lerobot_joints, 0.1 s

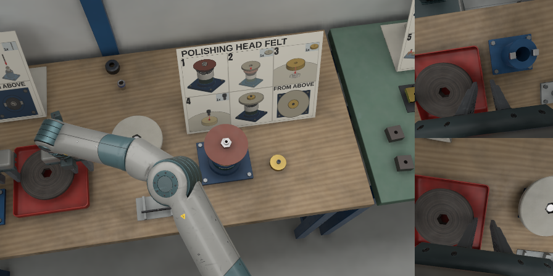R joints 106 -15 -114 55 -61 78 -116, 643 183 55, 1 -2 -100, -1 -100 2, 36. L joints 107 53 -110 91 -81 84 -144, 640 399 55, 0 2 -100, 0 100 2, 35. Torso joints 618. Base. Camera 185 -130 1313, 37 -5 -93, -14 -99 0
{"right_j1.pos": 106.4, "right_j2.pos": -15.2, "right_j3.pos": -113.8, "right_j4.pos": 55.2, "right_j5.pos": -61.5, "right_j6.pos": 78.2, "right_j7.pos": -115.7, "right_grip.pos": 28, "left_j1.pos": 107.3, "left_j2.pos": 52.7, "left_j3.pos": -110.0, "left_j4.pos": 90.7, "left_j5.pos": -80.7, "left_j6.pos": 84.4, "left_j7.pos": -144.1, "left_grip.pos": 28, "t1.pos": 617.6, "forward.pos": 0.0, "left.pos": 0.0, "turn_left.pos": 0.0}

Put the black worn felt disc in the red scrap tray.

{"right_j1.pos": 104.4, "right_j2.pos": -15.6, "right_j3.pos": -114.2, "right_j4.pos": 54.4, "right_j5.pos": -62.3, "right_j6.pos": 75.9, "right_j7.pos": -116.0, "right_grip.pos": 31, "left_j1.pos": 105.7, "left_j2.pos": 52.0, "left_j3.pos": -110.8, "left_j4.pos": 90.0, "left_j5.pos": -80.3, "left_j6.pos": 81.7, "left_j7.pos": -144.6, "left_grip.pos": 31, "t1.pos": 618.0, "forward.pos": 0.1, "left.pos": 0.0, "turn_left.pos": 0.0}
